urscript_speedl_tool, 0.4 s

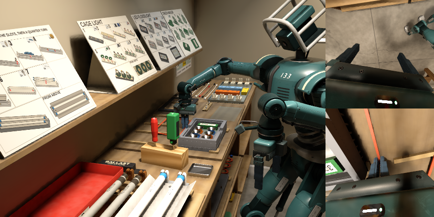R 102 651 1829, 0 100 0, -94 0 33, 6. L 286 492 944, 1 100 0, 62 0 78, 110. Base. Camera 675, -1 29 96, 100 2 0

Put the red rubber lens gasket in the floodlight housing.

speedl(in_tool([0.005, -0.006, -0.124, 0.00, 0.00, 0.00]), a=5) # right
rq_move(255) # right
speedl(in_tool([0.000, 0.000, 0.000, 0.00, 0.00, 0.00]), a=5) # left
rq_move(0) # left
set_base([0.000, 0.000, 0.000])
